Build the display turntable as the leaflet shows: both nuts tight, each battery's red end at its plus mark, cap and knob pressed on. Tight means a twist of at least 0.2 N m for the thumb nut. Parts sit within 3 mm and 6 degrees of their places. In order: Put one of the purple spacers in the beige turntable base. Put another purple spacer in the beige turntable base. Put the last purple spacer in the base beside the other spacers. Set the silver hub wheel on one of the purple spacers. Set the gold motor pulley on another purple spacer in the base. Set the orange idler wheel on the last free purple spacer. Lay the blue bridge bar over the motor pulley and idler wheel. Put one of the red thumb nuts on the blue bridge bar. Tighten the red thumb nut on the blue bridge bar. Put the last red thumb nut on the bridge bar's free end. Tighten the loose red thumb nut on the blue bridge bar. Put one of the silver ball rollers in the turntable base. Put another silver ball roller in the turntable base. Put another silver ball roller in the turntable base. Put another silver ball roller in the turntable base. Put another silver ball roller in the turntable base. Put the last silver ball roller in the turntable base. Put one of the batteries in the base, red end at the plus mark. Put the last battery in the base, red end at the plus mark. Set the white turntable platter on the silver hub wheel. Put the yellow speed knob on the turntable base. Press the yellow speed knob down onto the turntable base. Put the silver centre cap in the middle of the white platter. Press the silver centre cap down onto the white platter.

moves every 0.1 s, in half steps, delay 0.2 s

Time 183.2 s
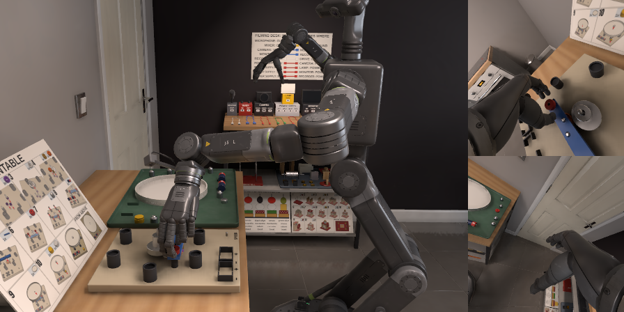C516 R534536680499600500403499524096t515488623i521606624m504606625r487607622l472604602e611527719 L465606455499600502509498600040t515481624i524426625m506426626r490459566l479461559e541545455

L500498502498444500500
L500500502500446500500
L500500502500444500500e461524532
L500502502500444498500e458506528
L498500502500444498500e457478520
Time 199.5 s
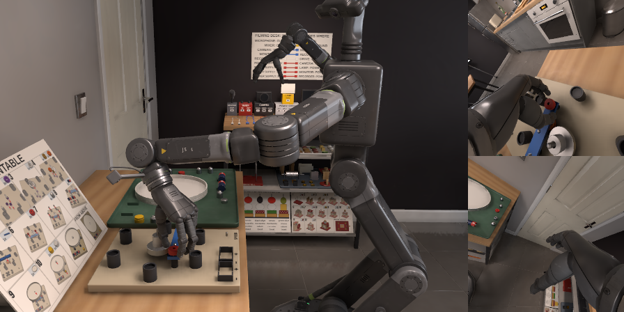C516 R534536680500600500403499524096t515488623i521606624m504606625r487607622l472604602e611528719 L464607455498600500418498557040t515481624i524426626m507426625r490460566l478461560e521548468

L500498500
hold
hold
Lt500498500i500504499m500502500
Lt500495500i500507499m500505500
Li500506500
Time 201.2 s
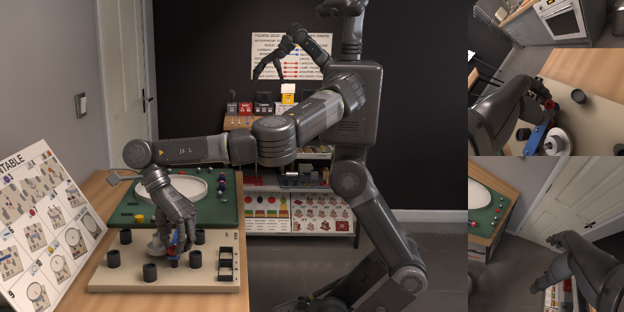C516 R534536680500600500403499524096t515488623i521606624m504606625r487607622l472604602e611528719 L464607455498600500417498555018t515471624i524438626m506438625r490460564l479461558e520548469

Lr500500497l501500497
Lr500500497
L500498502500504500500r500500497l500500498
L500500502500510500500r500499497l500500498
L500500500500520500500
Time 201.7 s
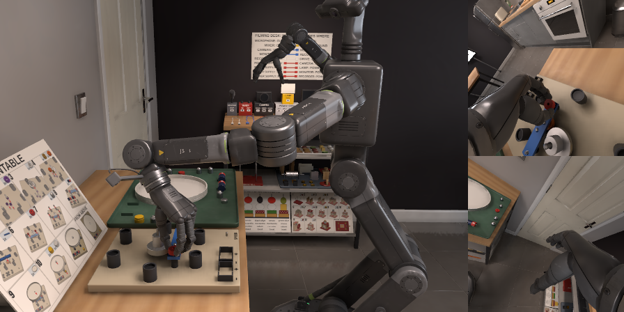C516 R534536680500600500403499524096t515488623i521606624m504606625r487607622l472604602e611528719 L464607455498600500417498556017t515471624i524438625m507439625r490460559l479461554e520548468

L500500500500532500500r500499498l500499498
L500500500500538500500t502475492i498513496m499511495r500499499
L500500500500540500500t501478493i498512496m499510496l500499499e521484482
L500500500500540500500r499499499l500499499
L498500500500540500500r499499499
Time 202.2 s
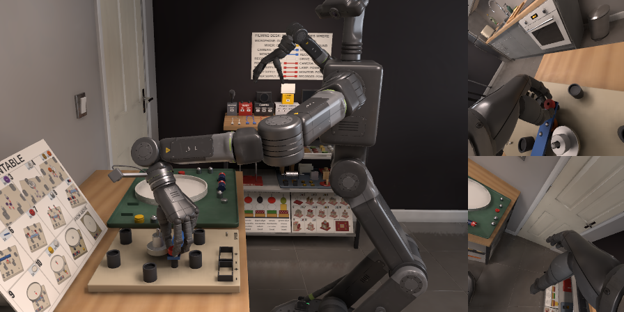C516 R534536680500600500403499524096t515488623i521606624m504606625r487607622l472604602e611527719 L464607455499600501435499576017t516471624i524438626m506439625r490459557l479460552e524546465

L498500500500540500500r500499499l500499499
L500500500500538500500t501476491i498514495m500511495r500499499
L500500500500540500500t501477492i498513496
L500500500500540500500t500479493i498512496m500510496
L498500500500540500500t501476491i497513495m499511495
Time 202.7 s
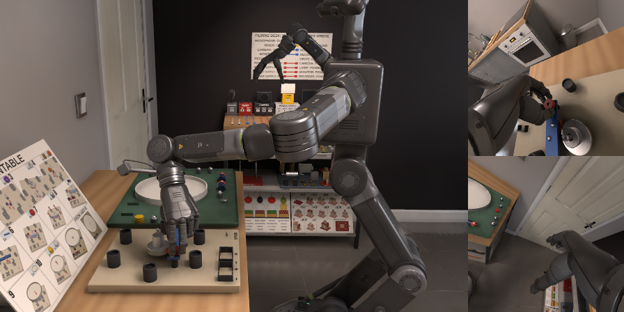C516 R534536680500600500403499524096t515488623i521606624m504606625r487607622l472604602e612526718 L465607455499600501466499594017t516471624i525439626m506439625r490457556l478458551e531543460

L498500500500540500500t500479493i497512496m499510496
L498500500500540500500
L500500502500538500500
L500500502500538500500
L500500500500540500500t501477492m500510495
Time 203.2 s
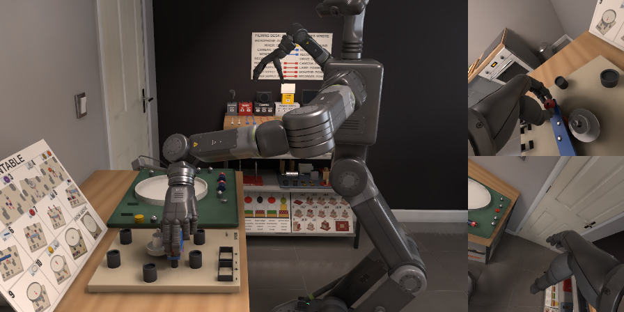C516 R534536680499600500403499524096t515488623i521606624m504606625r487607622l472604602e612526718 L465607455500600501501499600017t516471624i524438626m505439625r490457555l478458551e537539456

L500500500500540500500t501474491i498514495m500512495
L500500500500540500500t501472489i497516494m500513494
L500500502500538500500t502470488
L500500502500538500500
L500500502502540500500t501471488i497517493m500514493
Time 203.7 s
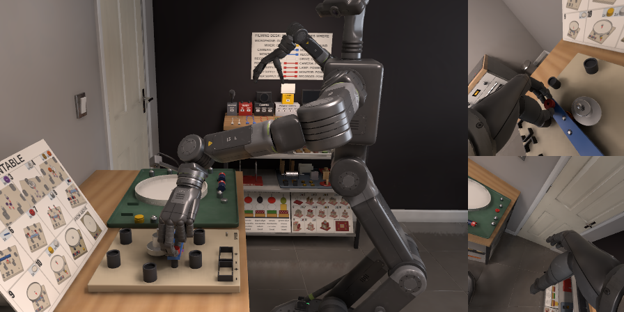C516 R534536680499600500403499524096t515488623i521606624m504606625r487607622l472604602e612526718 L465607455500600501536499593016t516470624i524438626m505439625r490457555l478458551e545534452

L500500502502540500500
L498500500500540500500
L498498500500540500500
L498498502500540500500
L498498502500540500500
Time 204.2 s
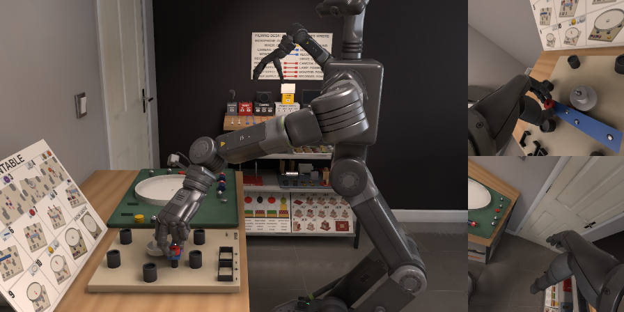C516 R534536680499600500403499524096t515488623i521606624m504606625r487607622l472604602e612526718 L465607454501600501567499574016t515471624i523439625m506439625r490457555l478458551e551529450

L498498502500540500500
L498500502500540500500
L498500502500538500500t500477492i498513496m500510496r500499500e518492497
L498500502502538500500t500479493i499512496m500509496
L498498502502540500500t500478493m500510496
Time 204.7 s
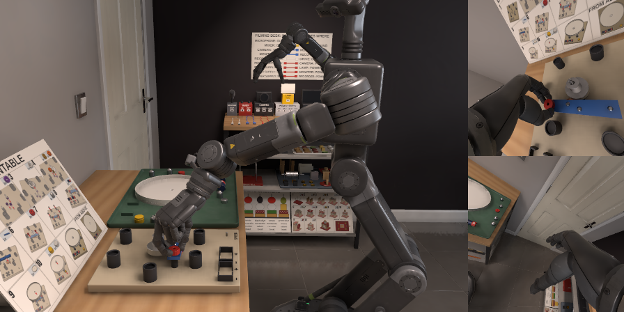C516 R534536680499600501403499524096t515488623i521606624m504606625r487607622l472604602e612527719 L465607454501600501589499546017t515471624i523439625m506439625r490457555l478458551e555525449

L498500502500540500500t501475491i498514495m500512495
L500500502500540500500t501478492i497512496m500511495
L500500502500540500500
L500500502500540500500t503475491i497513495m500513494
L500500502500540500500t503472489i497515494m500514493
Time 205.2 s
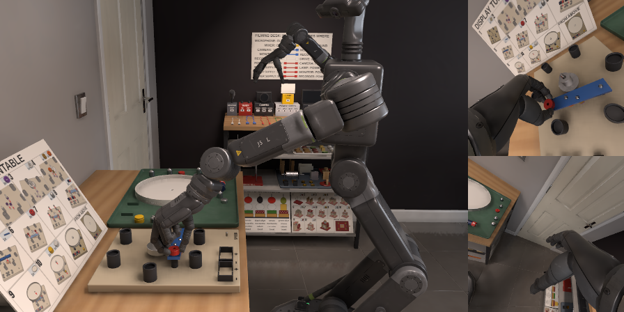C516 R534536680499600501403499524096t515488623i521606624m504606625r487607622l472604602e611527719 L465607454501600501599499512017t514471624i524439626m506439625r490457556l478458551e557523449

L500500502500540500500t503471488i497516494m499515493
L500500502500540500500
L500500502500540498500t504471488
L500500502500540498500t503474490i497515494m500513494
L498500502500540500500t503472489i497516494m500515493
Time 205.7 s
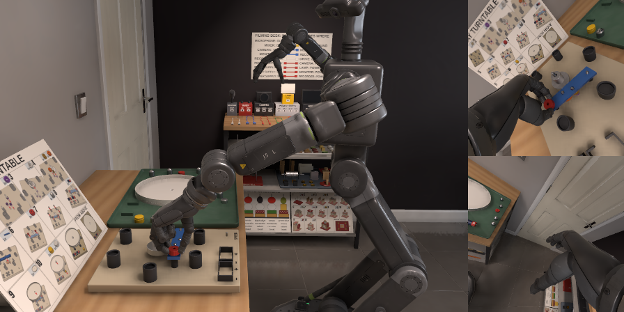C516 R534536680499600500403499524096t515488623i521606624m504606625r487607622l472604602e611527719 L465607454501600500597499477016t514470624i524439625m505439625r490457556l478458551e556525449

L500500502500542500500t503474490i497515494m500513494
L500500502500542500500t503471489i497516494m499514494
L500500502500540500500m499515493
L500500502498540500500
L498500502498540500500
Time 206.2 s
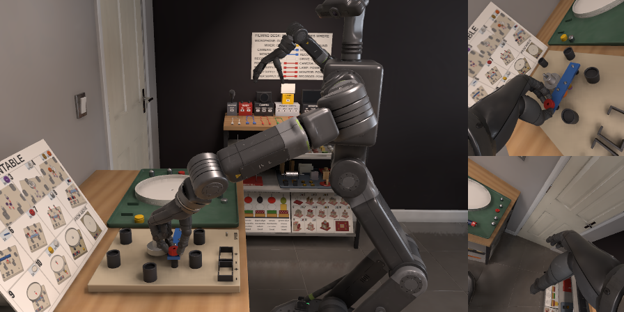C516 R534536680499600500403499524096t515488623i521606624m504606625r487607622l472604602e611527719 L464607454501600500583499444016t514470624i524439625m505439625r490457556l478458551e552529450

L498500502500540500500
L498498502500540498500
L498498502500540498500
L500498502500540500500t503473490i497515494m501513494
L500498502500540500500t502480493i497512496m501510496e463514517
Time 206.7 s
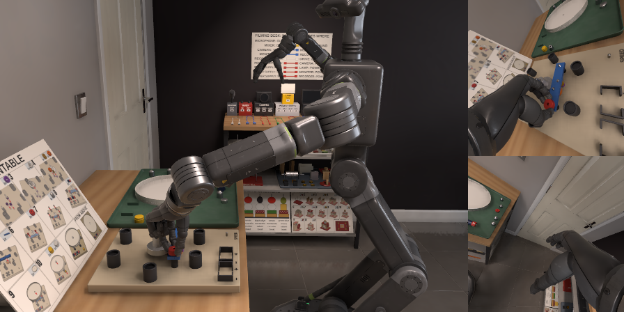C516 R534536680499600501403499524096t515488623i521606624m504606625r487607622l472604602e611527719 L464607454501600500558499418016t514470624i524439625m505439625r490457556l478458551e544534452

L500500502498540500500
L500500502498538500500t503478492
L500500502500538498500t502479493m500510496
L500500502500540498500t502476492i498514495m500511495
L500500502500540498500t503473490i498515494m499513494
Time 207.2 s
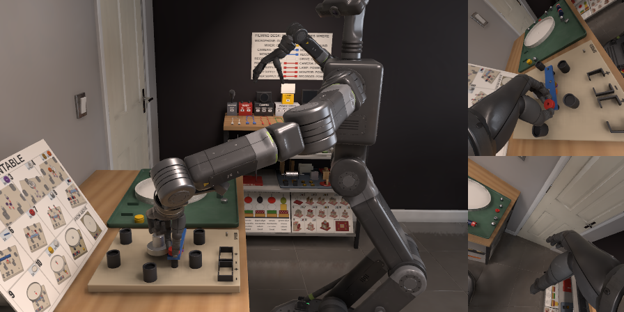C516 R534536680499600501403499524096t515488623i521606624m504606625r487607622l472604602e612526718 L464607454500600499525499403017t515471624i523439626m506439625r490457556l478458551e534539457

L500500502498538500500t503470488i497516493m499514493
L500500502498540500500
L500500502500536500500i497516494m500513494
L500500502500528498500
L500500502498518498500
